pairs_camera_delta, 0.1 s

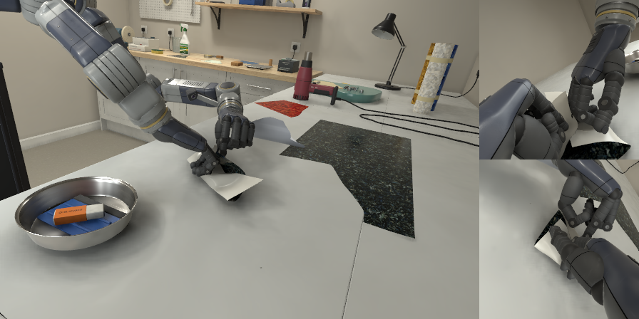R -114 35 590, -8 91 42, 86 -15 49, 0, tips 65 95 80, 23 71 100, 5 69 104, -12 70 100, -30 60 86. L -37 -4 617, -15 95 -29, -33 23 92, 0, tips 21 -44 80, 17 -48 124, 6 -43 75, -10 -40 66, -22 -39 60. Camera 282, 9 -91 -41

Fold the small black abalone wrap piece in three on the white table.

R: position x=-11 y=+10 z=-3 rotation rx=-0.3 ry=-0.4 rz=+1.2 thumb thumb_x=+0 thumb_y=+1 thumb_z=+0 index index_x=+0 index_y=-1 index_z=+0 middle middle_x=+0 middle_y=-3 middle_z=+0 ring ring_x=+0 ring_y=-1 ring_z=+0 little little_x=+0 little_y=+1 little_z=+0 | L: position x=-6 y=+14 z=+3 rotation rx=+0.5 ry=+0.3 rz=+0.4 thumb thumb_x=+0 thumb_y=+0 thumb_z=+0 index index_x=+1 index_y=+5 index_z=-2 middle middle_x=+0 middle_y=+0 middle_z=+0 ring ring_x=+0 ring_y=+0 ring_z=+0 little little_x=+0 little_y=+0 little_z=+0
